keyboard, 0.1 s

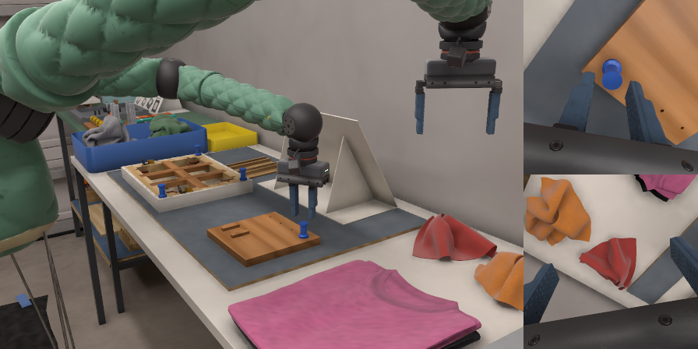R 340 209 901, 0 100 0, -98 0 19, 110. L 78 438 1088, 0 100 0, -87 0 50, 32. Base. Camera 530, -1 30 95, 100 4 0

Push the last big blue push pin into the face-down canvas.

R> a1 L> f10 w1
